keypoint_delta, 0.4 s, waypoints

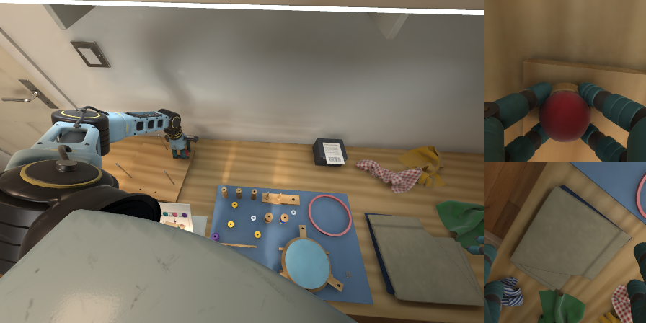R 542 427 5, 0 100 0, -52 0 85, 112, tips 19 -66 131, 19 66 131, -19 66 131, -19 -66 131. L -275 710 498, 0 100 0, -7 0 -100, 19, tips 19 17 129, 19 -18 130, -19 -16 130, -19 16 130. Base. Head 29 57. Camera 749, 0 84 54, 100 0 0

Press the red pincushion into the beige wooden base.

R500500500500500500500500500i500500500m500500500r500500500 L500504500501500515499500485t498485494i505529485m504532481r504466477 B500500500 E500499
